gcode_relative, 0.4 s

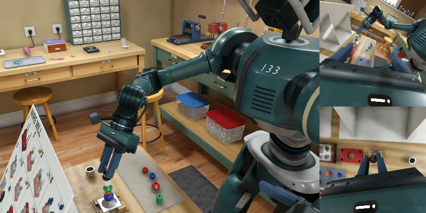R 536 -10 125, 43 24 -87, 48 -88 0, 22. L 337 314 246, 24 -96 -17, -95 -27 17, 110. Base. Camera 597 636 630, -28 -85 -44, -95 31 0

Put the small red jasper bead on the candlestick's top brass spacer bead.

T1 G91 G1 X-2.4 Y-1.3 Z0.8 A0.0 B0.0 C0.0 S28.7
